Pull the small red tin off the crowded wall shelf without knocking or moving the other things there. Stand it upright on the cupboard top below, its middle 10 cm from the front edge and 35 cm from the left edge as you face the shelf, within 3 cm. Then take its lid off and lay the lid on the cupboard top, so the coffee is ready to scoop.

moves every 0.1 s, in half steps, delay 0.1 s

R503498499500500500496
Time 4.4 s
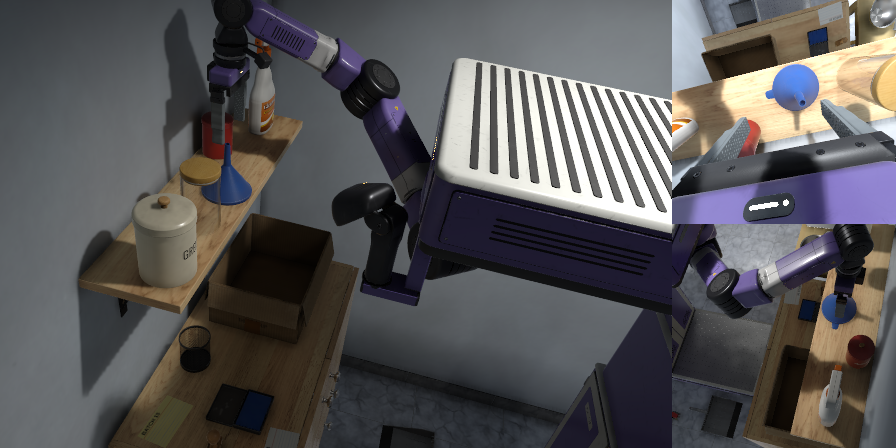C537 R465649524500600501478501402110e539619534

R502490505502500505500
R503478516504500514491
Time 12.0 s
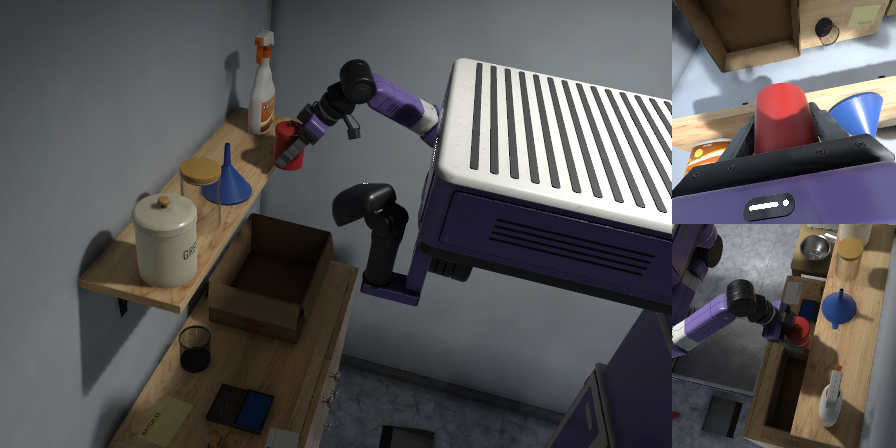C537 R496675545444582511483501401072e604659556

R522566453499482497500
R505580455498484499500
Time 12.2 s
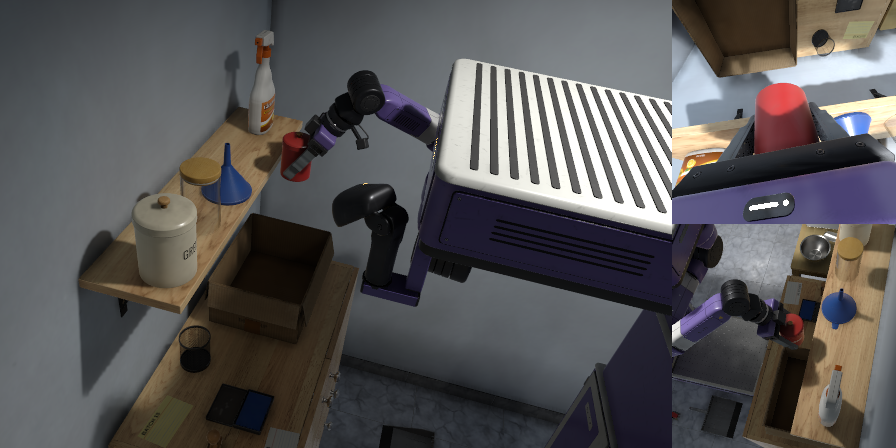C537 R500684539444583506491502400072e609667555

R493588458500486500500e504566495
R487592458500488500500
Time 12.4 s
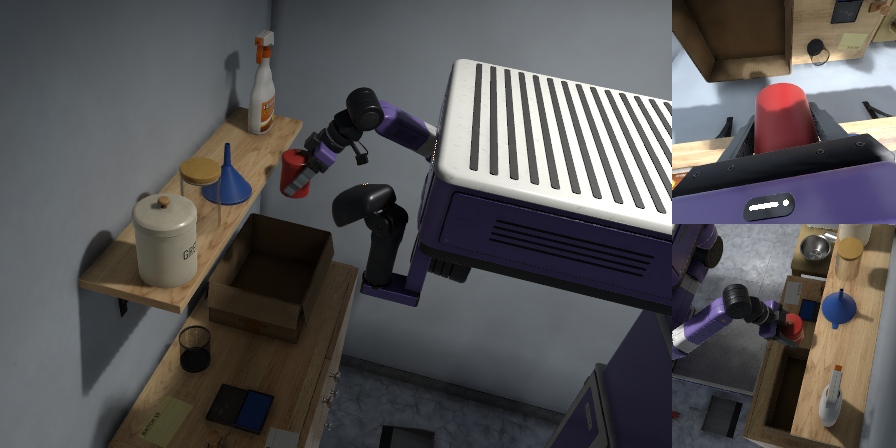C537 R500691536444582504495501400072e609672554

R485594457500490500500
R487594458500490500500e493568489
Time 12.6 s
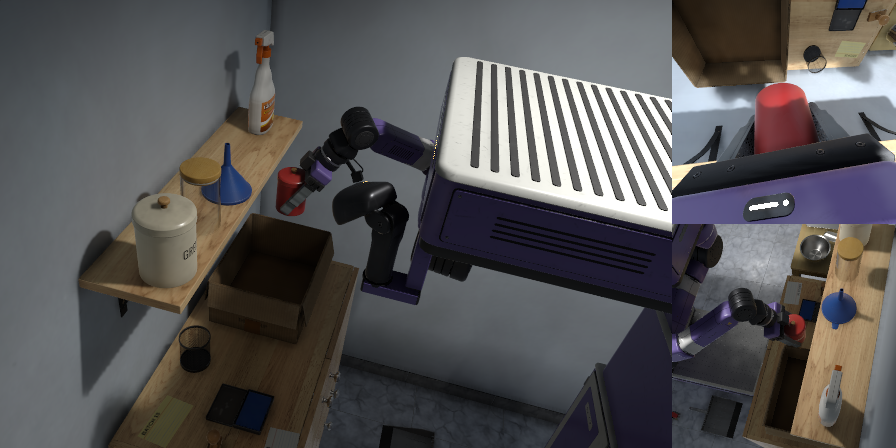C537 R498702531444583501500501400072e609679554

R489590458500492500500
R491590459500494500500
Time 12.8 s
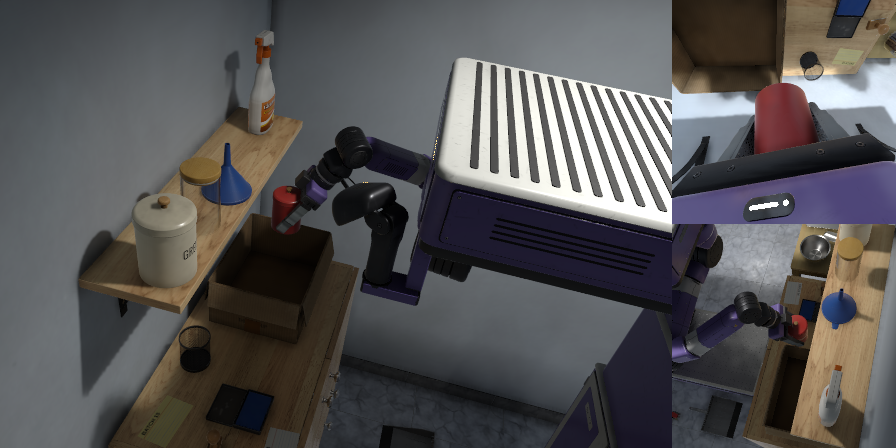C537 R496713527444583499503501400072e608687552

R493592458500496500500e499566478
R497594459
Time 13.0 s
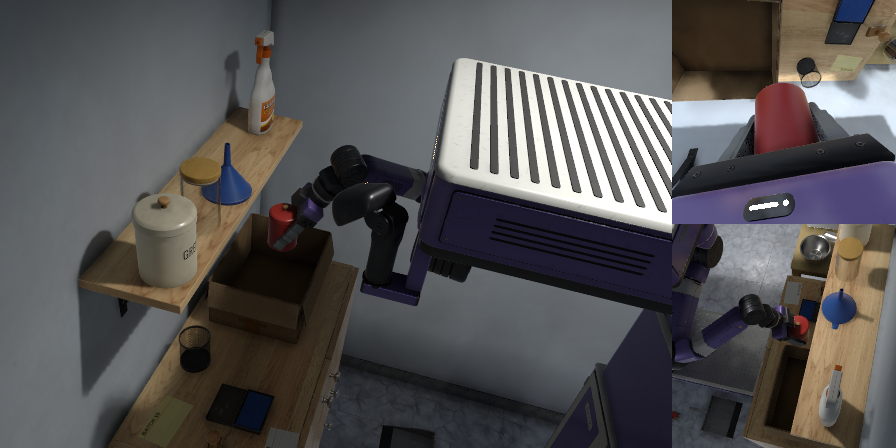C537 R495726521444582498506501400072e608699549

R503592461500498500500
R506592458
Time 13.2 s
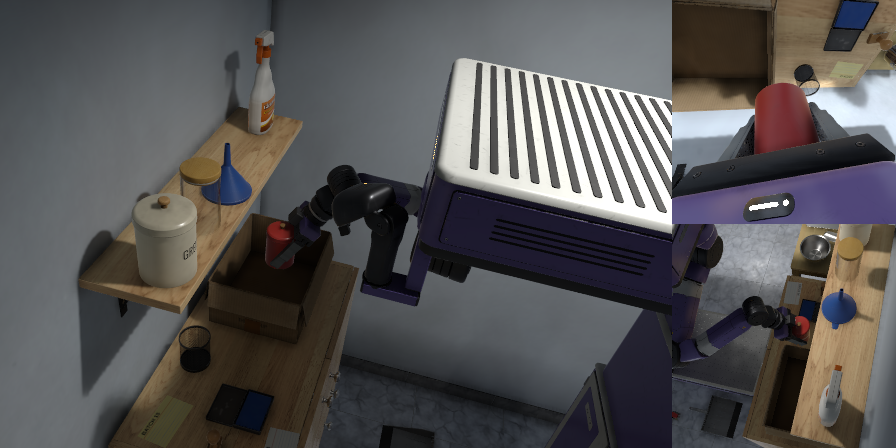C537 R495734518443582498506501400072e608703547

R509592456
R511590455e519556458
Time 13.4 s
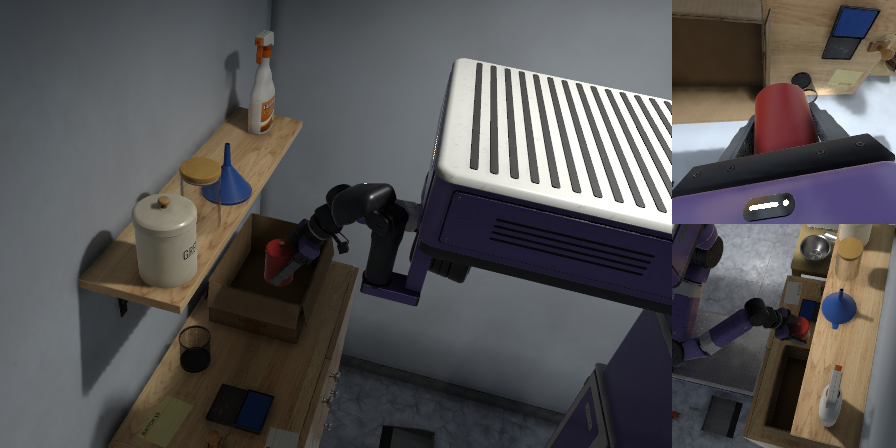C537 R496745513443582497507501400072e610711543

R514588452
R517586451
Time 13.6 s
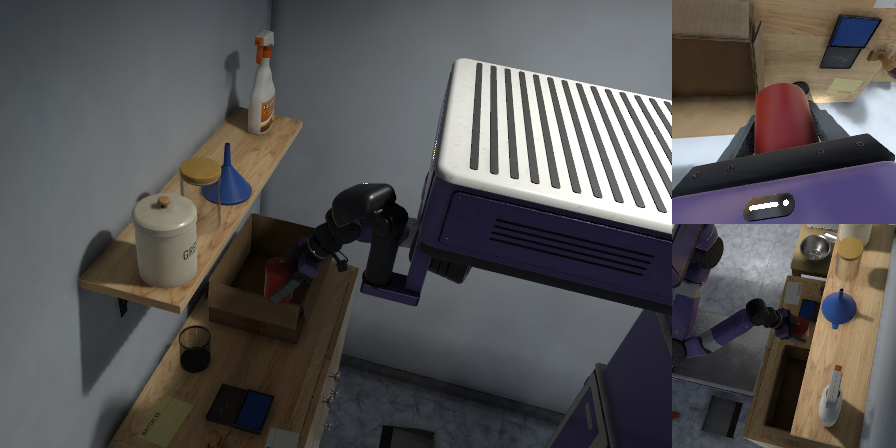C537 R497755508443582497507501400072e612718538

R518586453501502498500
R521588457
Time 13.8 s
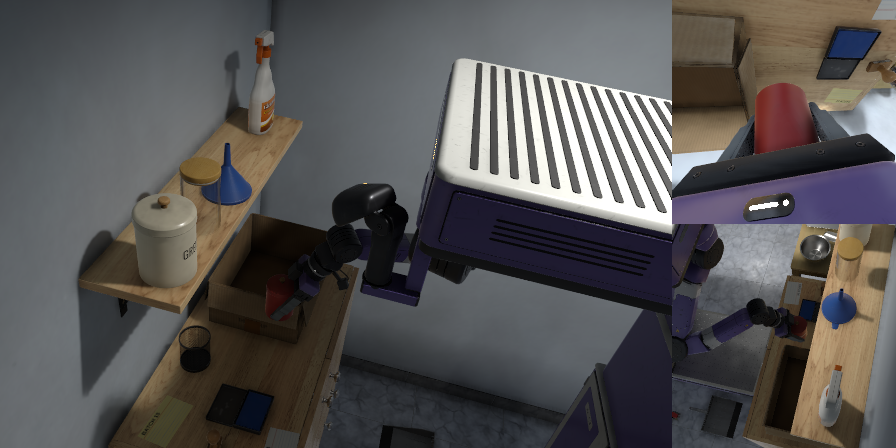C537 R499765503443582498506501400072e615724532

R522588459498502499500
R524586466498504499500
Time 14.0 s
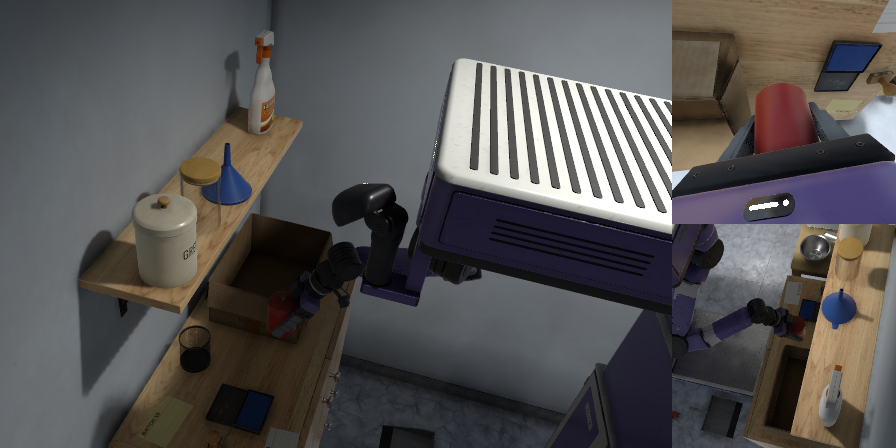C537 R501778497444583498505501400072e620729524

R524582472
R517568481500502500500
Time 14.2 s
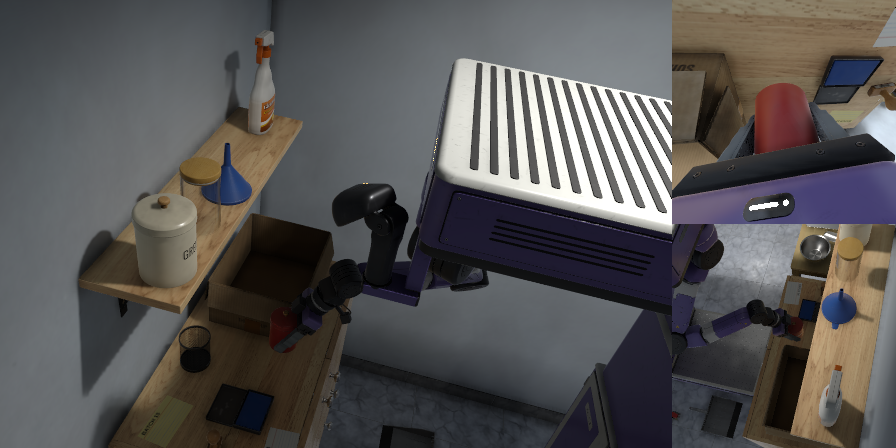C537 R503785495444583499504501400072e621731522

R508550490
R504524495
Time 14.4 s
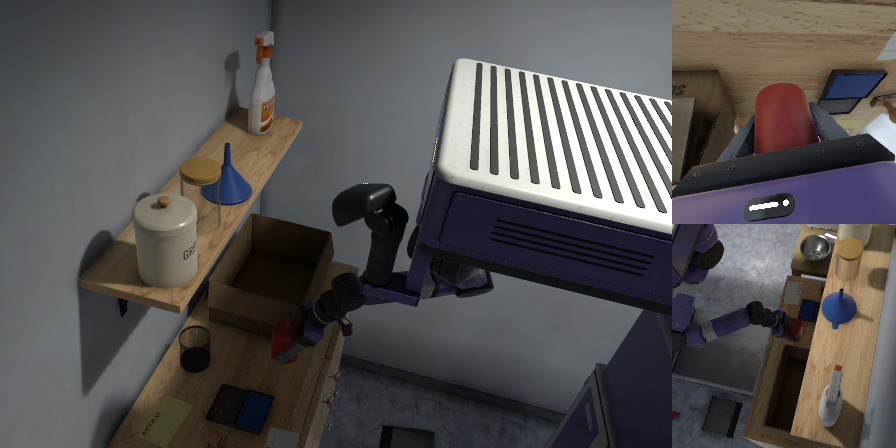C537 R505793493444583499503501400072e624732519

R503506499
hold
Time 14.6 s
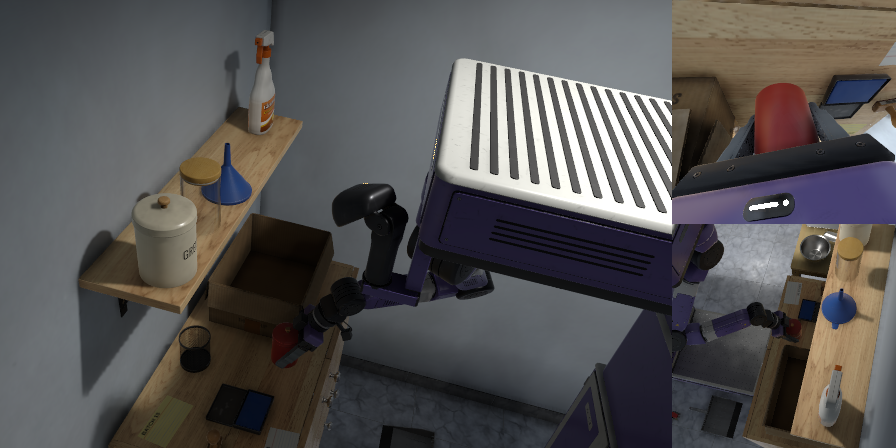C537 R505795493444583499503501400072e624733518

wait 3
R500496500
R499498502
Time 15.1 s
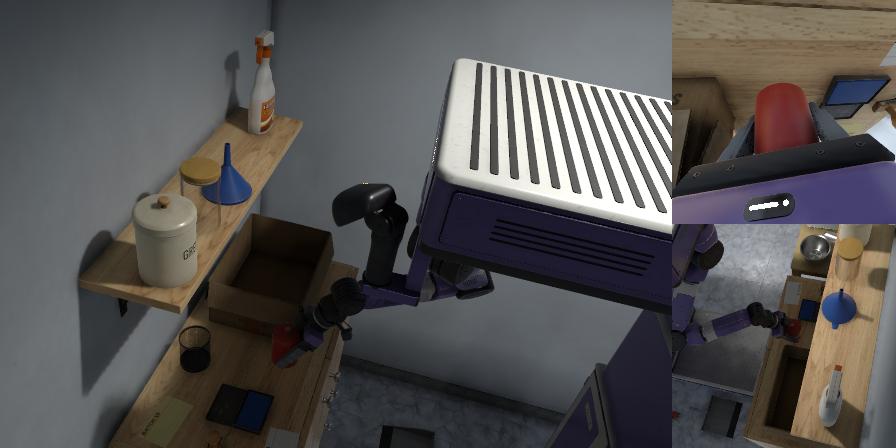C537 R505795493444583499503501400072e624733518

hold
hold
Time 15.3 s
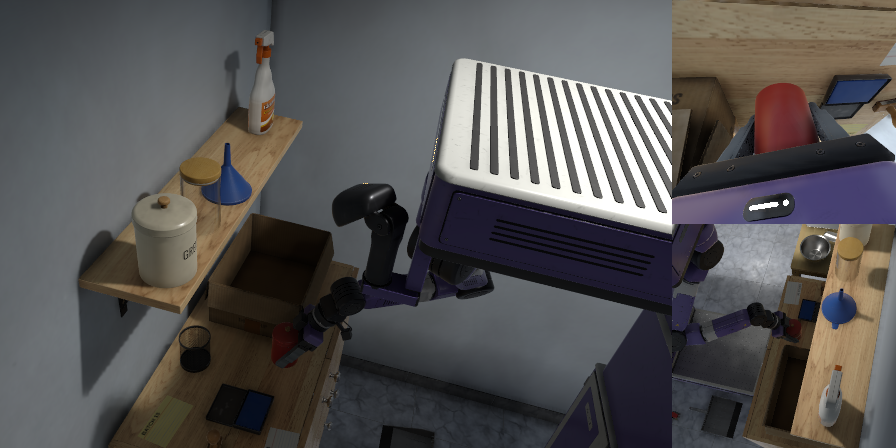C537 R505795493444583499503501400072e624732518

hold
R498520499
R496542499e497512484
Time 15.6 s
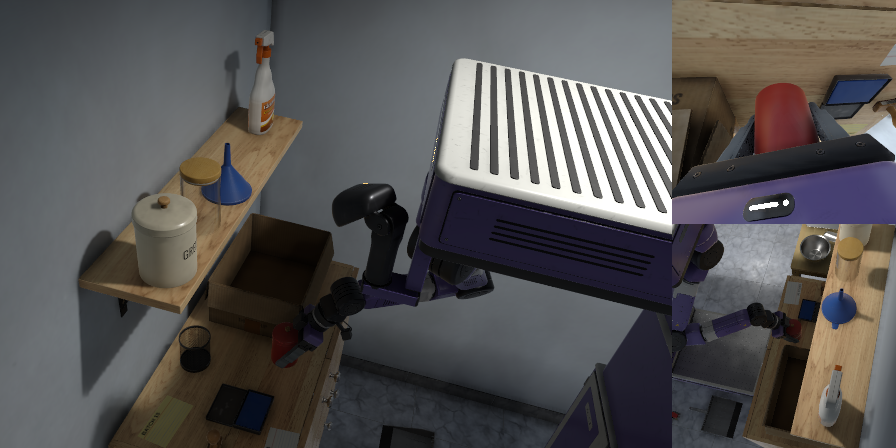C537 R505795493444583499503501400072e624732518

R496548499
R497542501
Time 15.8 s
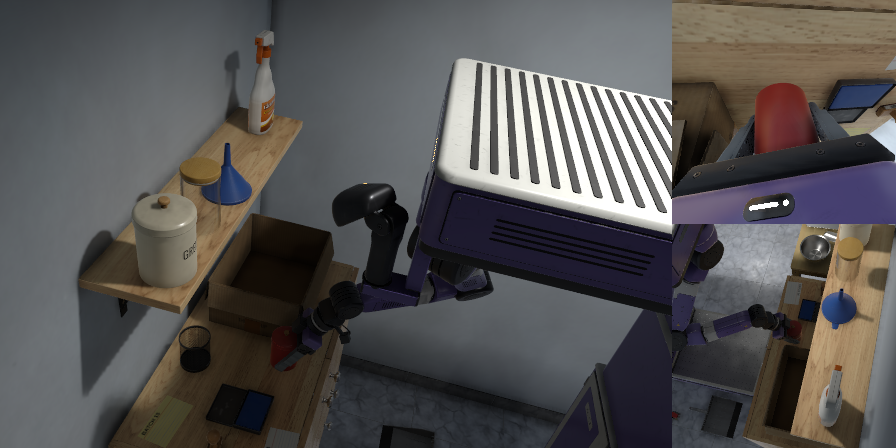C537 R504800493444583499503501400072e624734516

R497532501
R497520501
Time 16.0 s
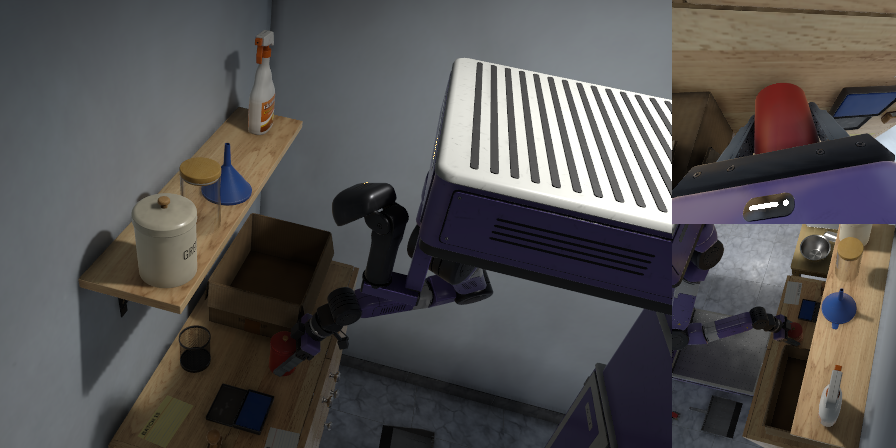C537 R504805493444583499503501400072e623735515

R500510500
hold
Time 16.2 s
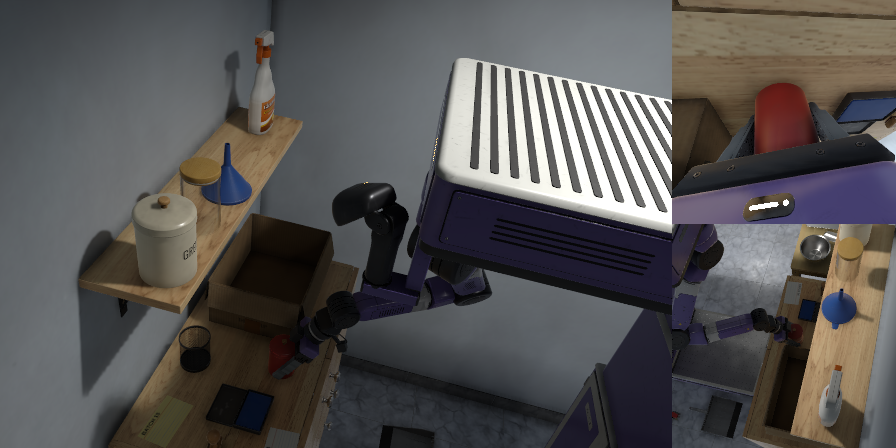C537 R503807493444583499503501400072e622736515

hold
R502502501500500500515
hold
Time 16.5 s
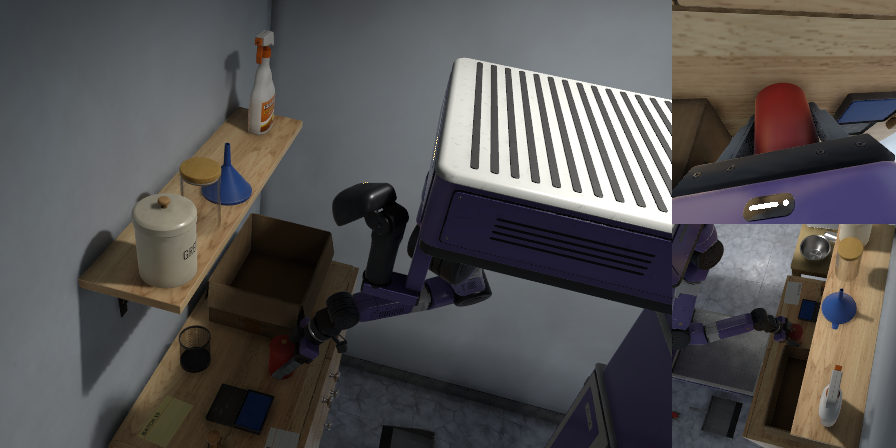C537 R503808493444583500503502400072e622736515

hold
hold
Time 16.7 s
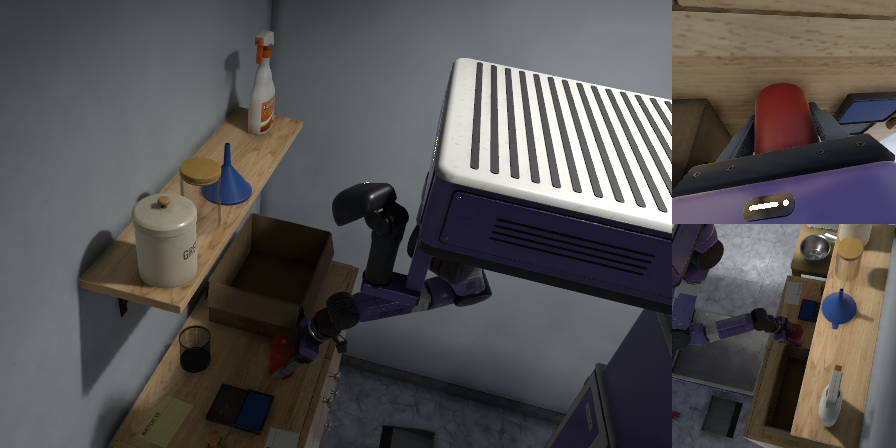C537 R504808493444583500503502400084e622736515

hold
hold
R500488500
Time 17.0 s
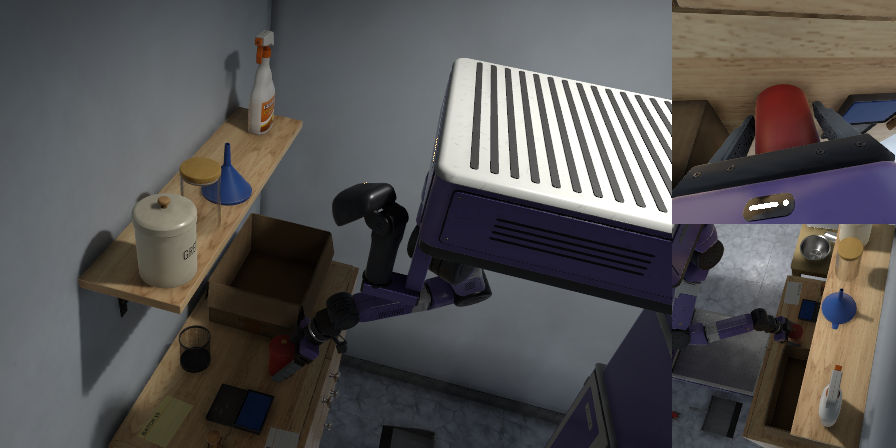C537 R504808493444583499503502400087e622736515

R500470500499500497500
R502456501499500491500
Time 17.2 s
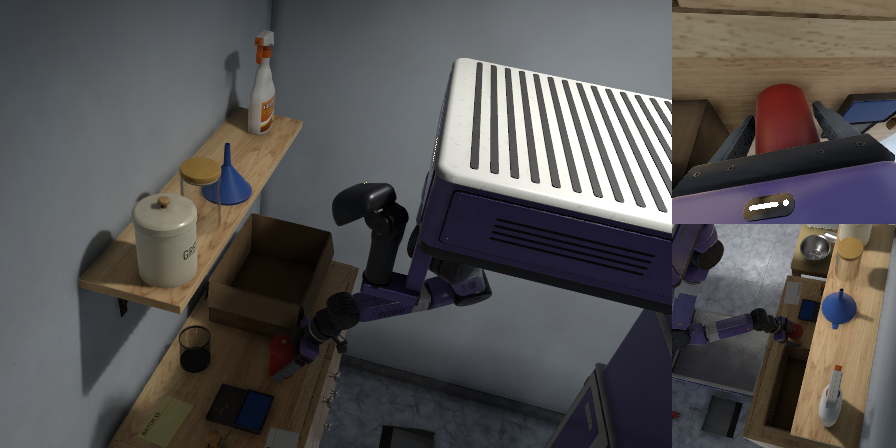C537 R504807493444583499503501400087e622735515

R504448499501500479500e463504521
R504446499501500471500
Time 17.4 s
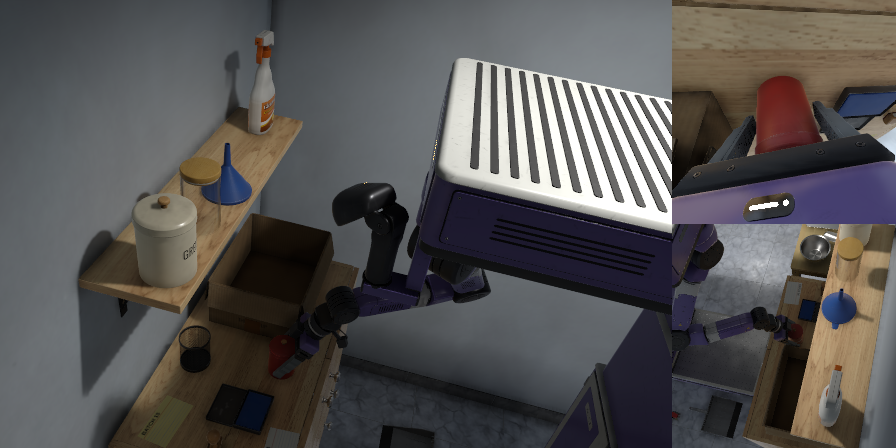C537 R504803494446584499503501400087e621734517

R505446498502500469500
R510448497503500467500
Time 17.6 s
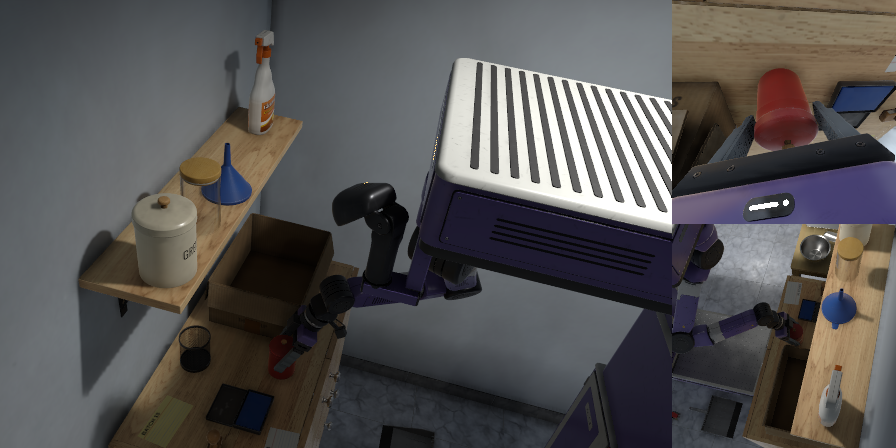C537 R505795494458591500503501400087e611736521

R511450498501500466500
R509452499501500471500
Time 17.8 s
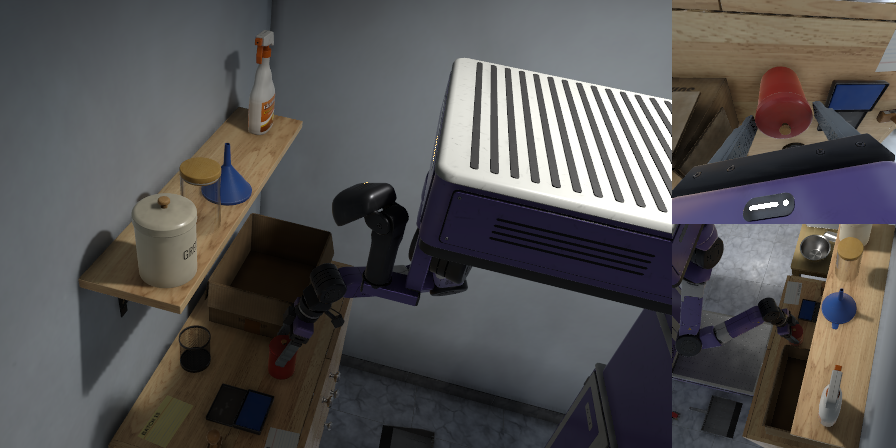C537 R505791493467594500503501400087e607737522

R506456500501500479500
R504468501499500489500e462490519
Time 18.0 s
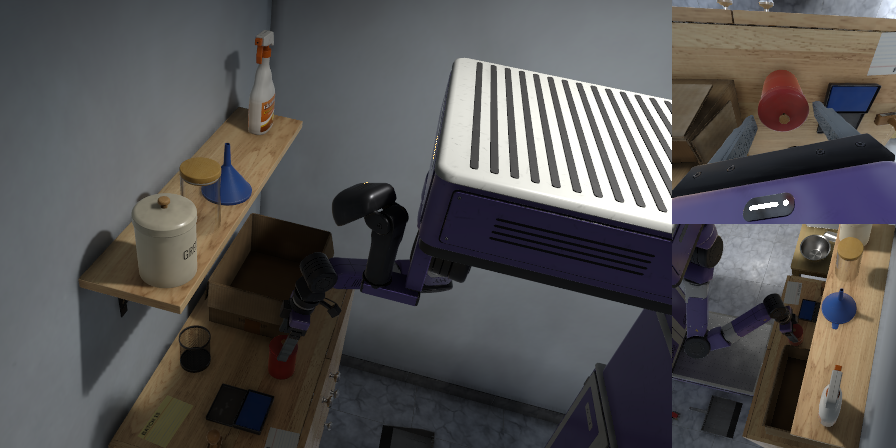C537 R507785493477597500504501400087e598738524

hold
R500496500501500498500
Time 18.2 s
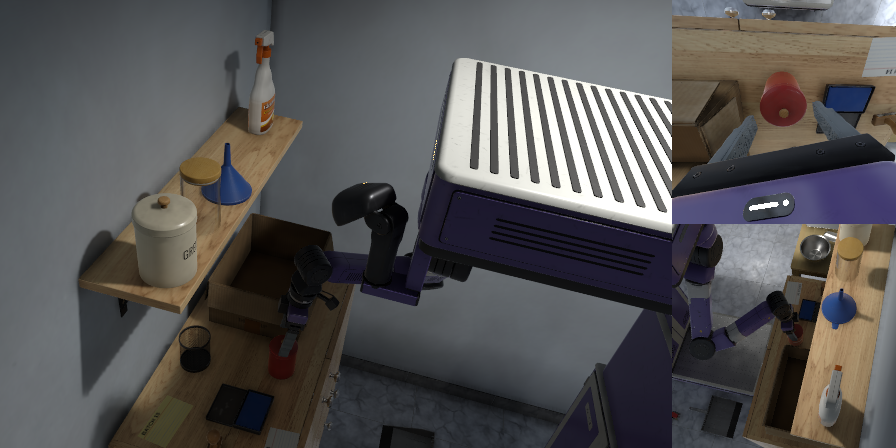C537 R507782494482598500504501400087e594737526

R500498500
hold
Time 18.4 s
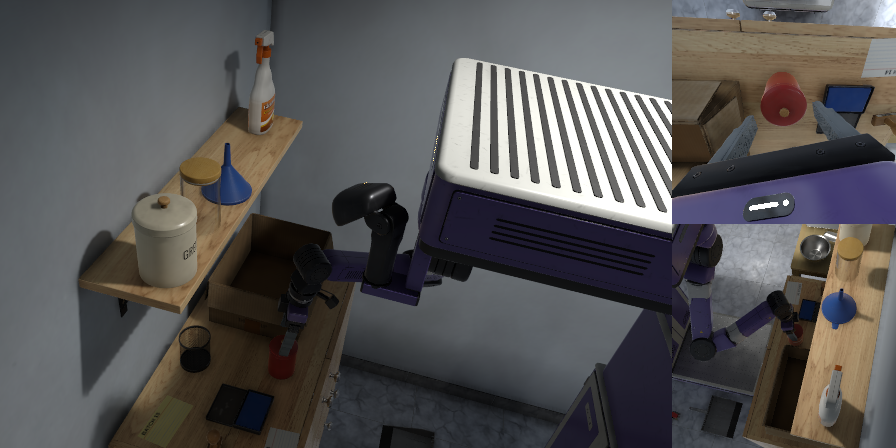C537 R507781494482598500504501400087e593737527

R500502500500500500471
R500508500
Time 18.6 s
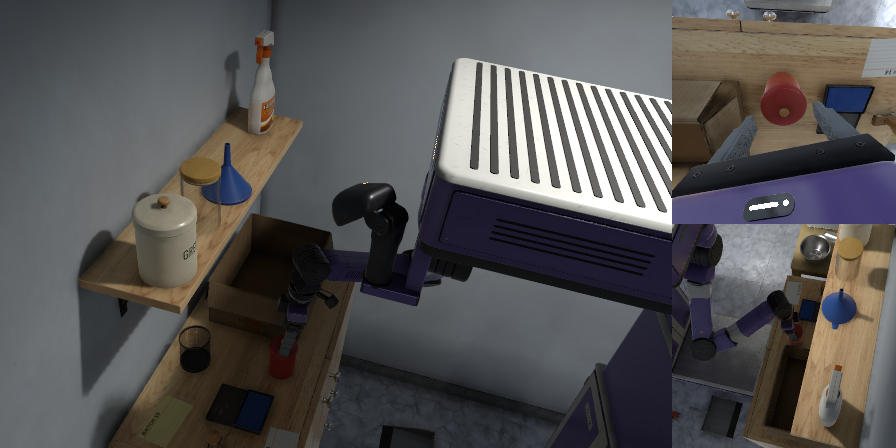C537 R507781494483598500504501400087e593737527

R501510498500500500460
R501510498502500501460
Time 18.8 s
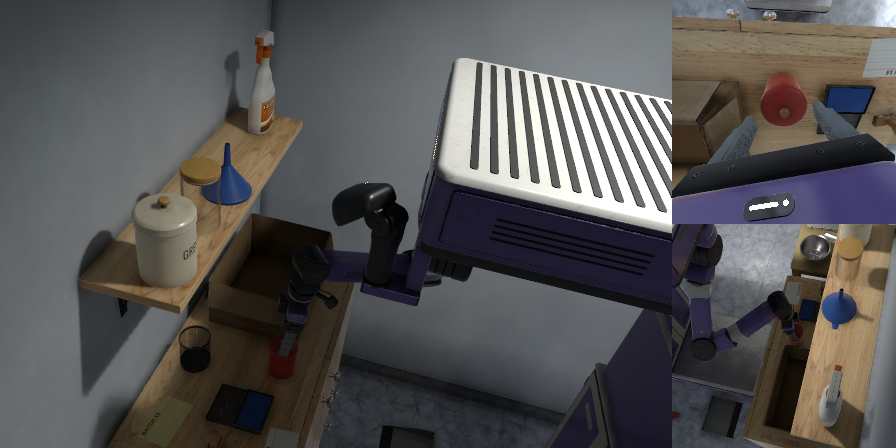C537 R507783494483598500504501400086e593737527

R501508498502500501466
hold
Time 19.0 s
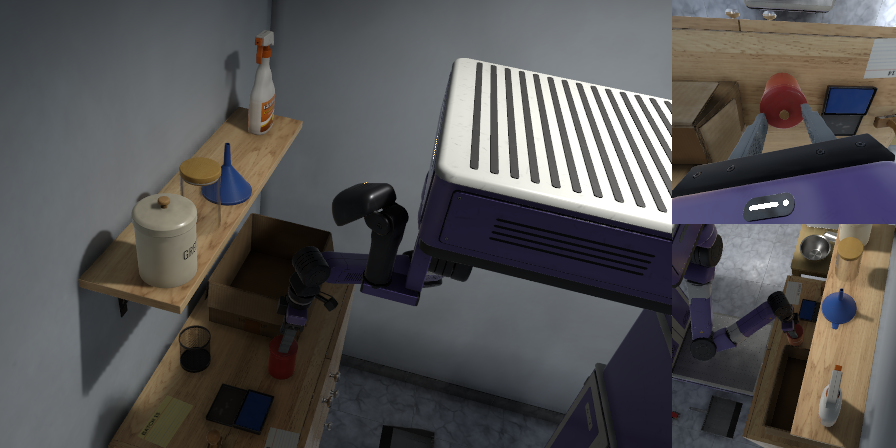C537 R507784494482598501504501400046e593737526

hold
R500498500500500500470
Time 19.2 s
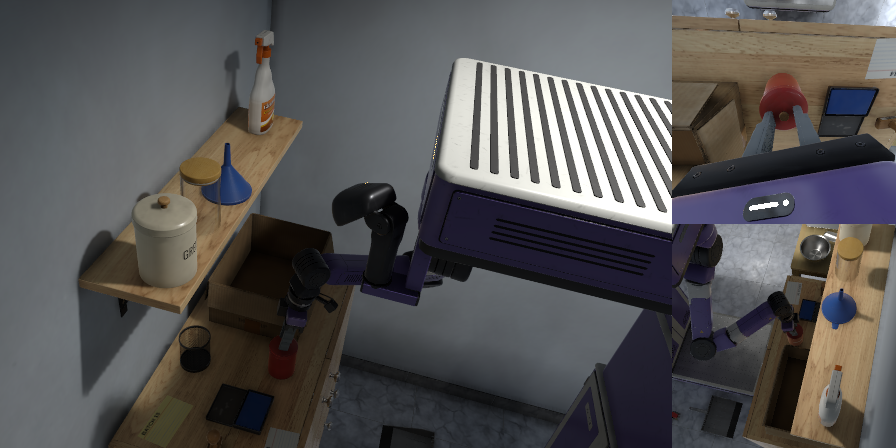C537 R507785493482598501504502400030e593737526

hold
hold
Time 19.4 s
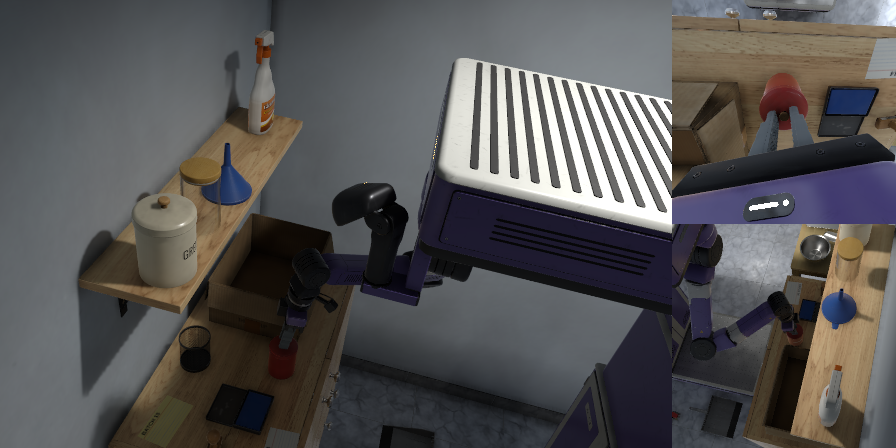C537 R507785494482598501504502400014e593737526

hold
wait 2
R500420500
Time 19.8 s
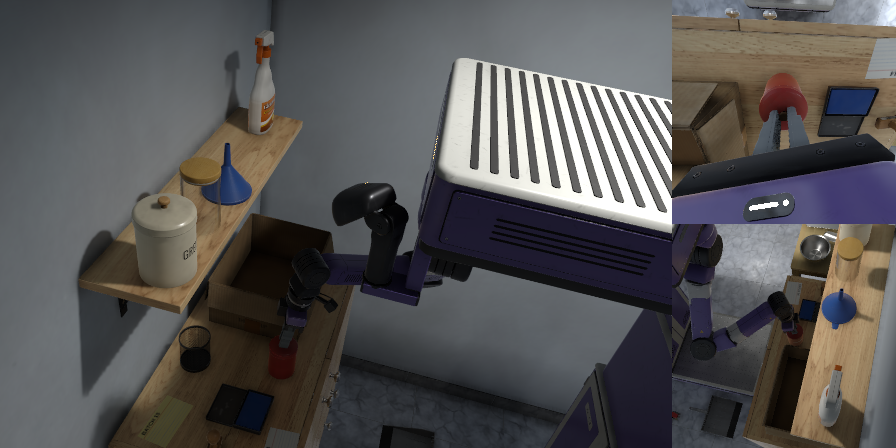C537 R507785494482598501504502400013e593737526

R497346501
R484374503500500500500e425464540
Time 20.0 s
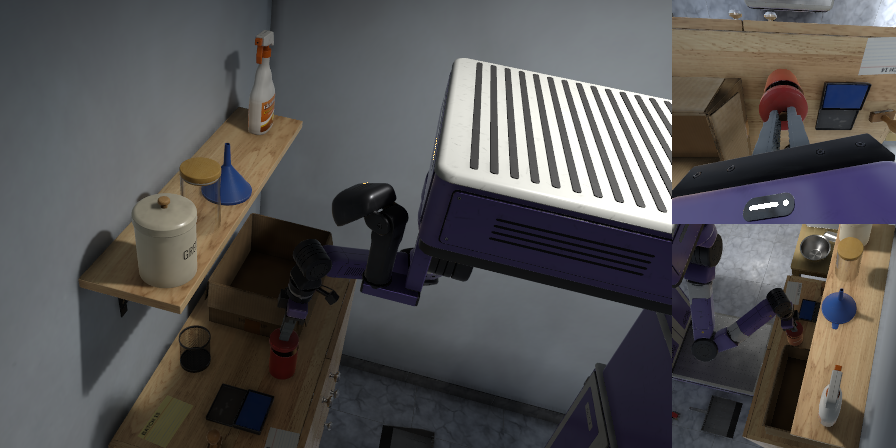C537 R507773494482598501504502400013e591736527

R465444503e436454544
R444490504e442448546
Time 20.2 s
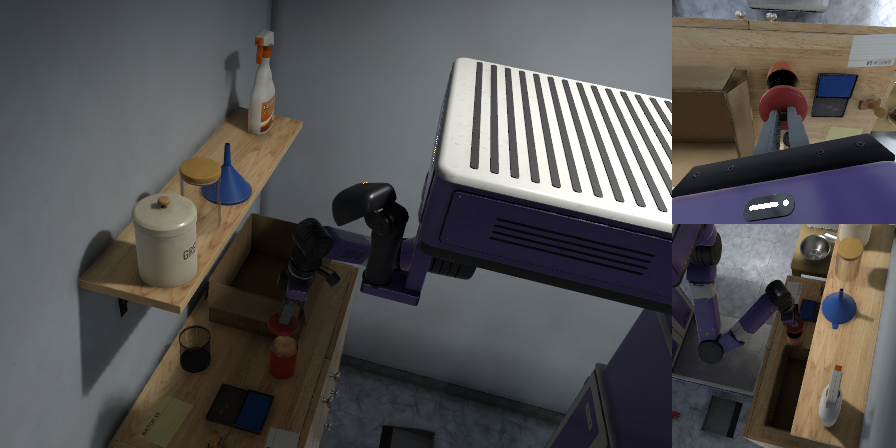C537 R504762494482598501504502400013e583733532

R428512505e441444543
R426526506e447450533
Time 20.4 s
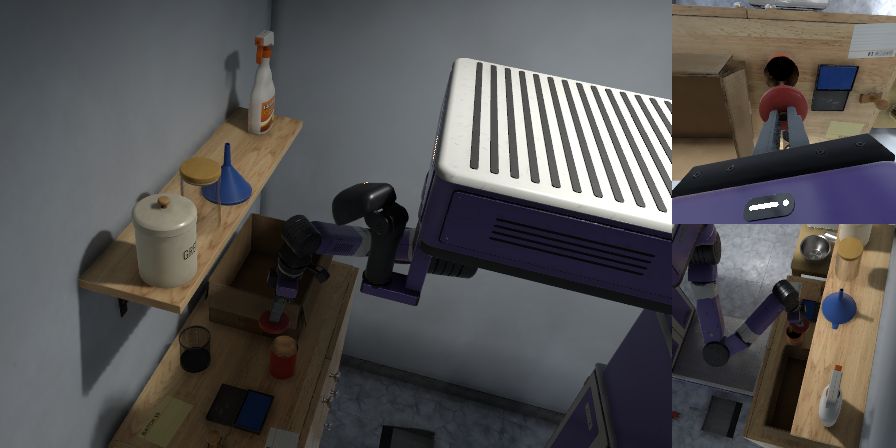C537 R495763495483599501504502400013e572724539

R430538506
R446554505e477504492
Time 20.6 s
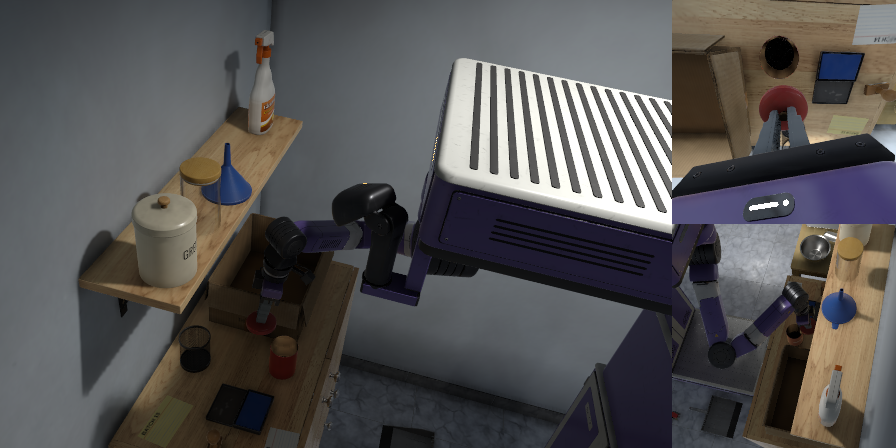C537 R489766496483599501504502400013e569721540

R466564501
R483558501
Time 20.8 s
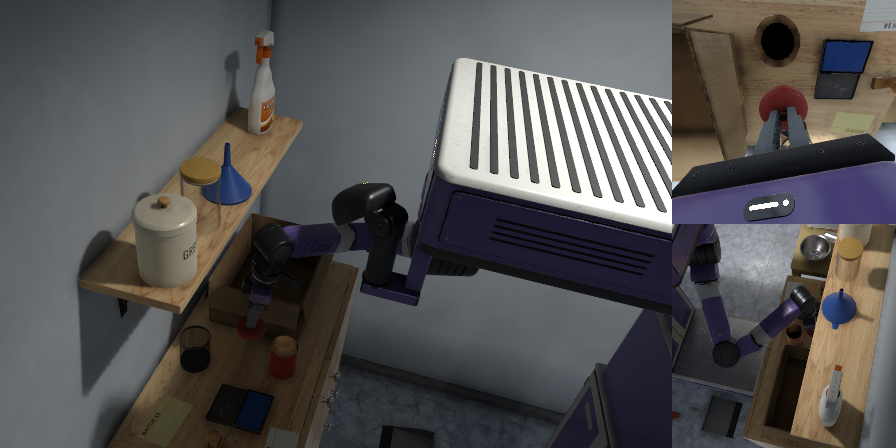C537 R484773496483599501504502400013e566721540

R496548501
R503528499
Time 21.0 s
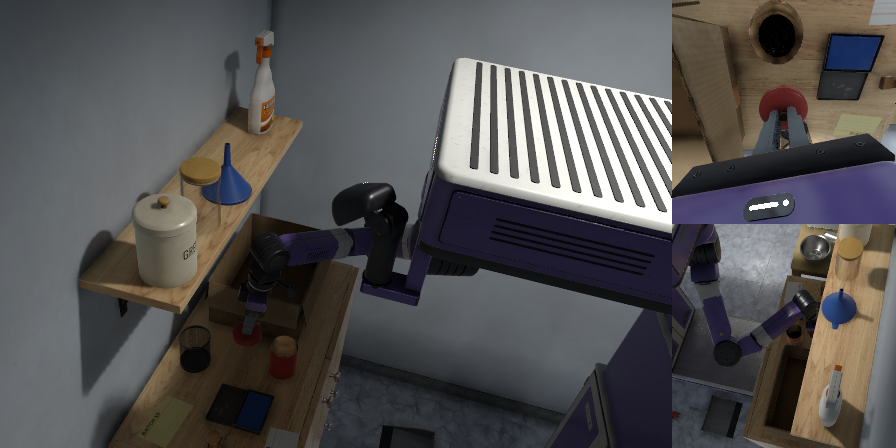C537 R482779496483598501504501400013e566723538

hold
hold
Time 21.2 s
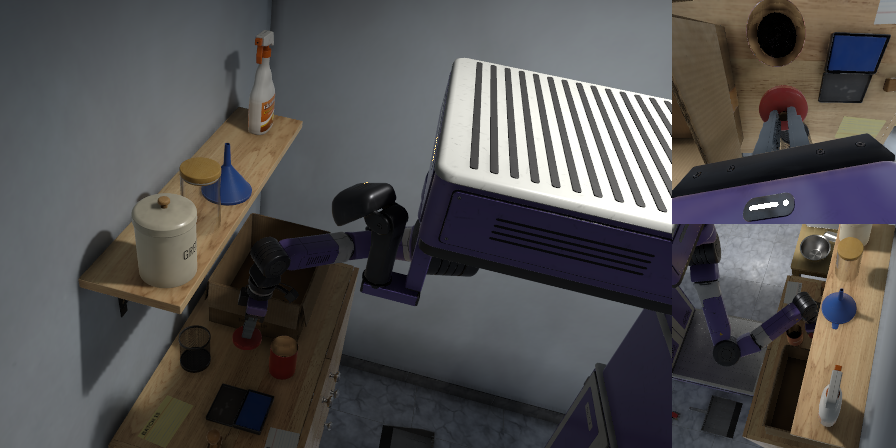C537 R482782496482598501504502400013e567725537

R500524500
R501554498
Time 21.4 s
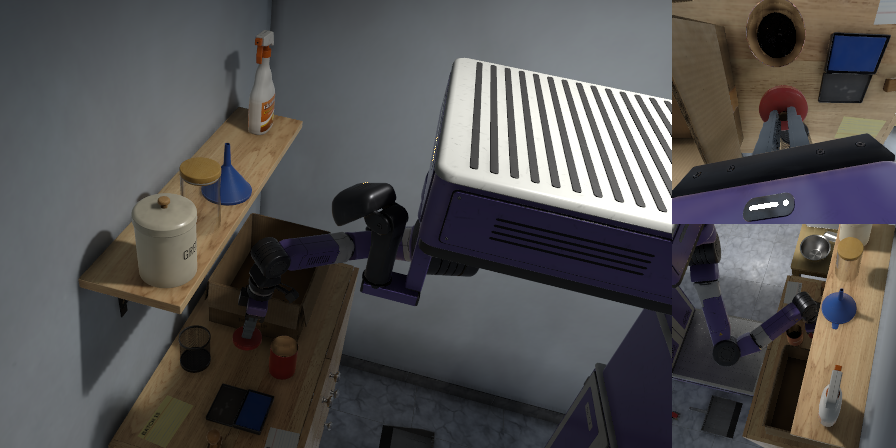C537 R482782496482598501504502400013e567725537

R501572498
R502578501
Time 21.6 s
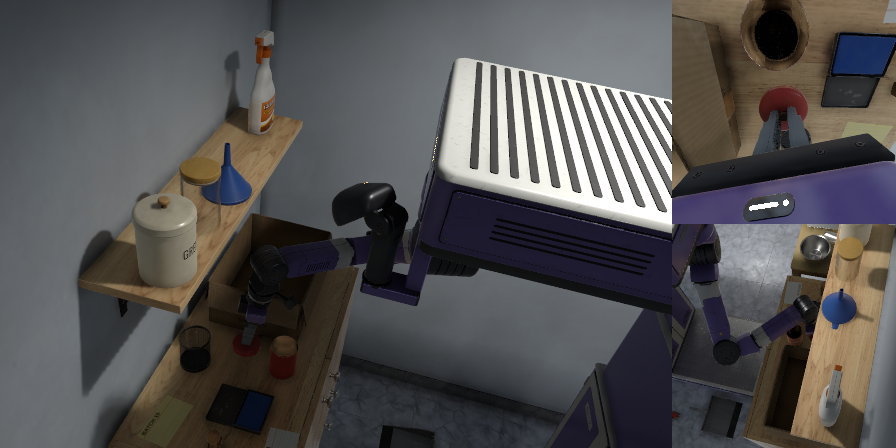C537 R482792496483598501504501400013e569729534

R502568501e511518487
R502550501
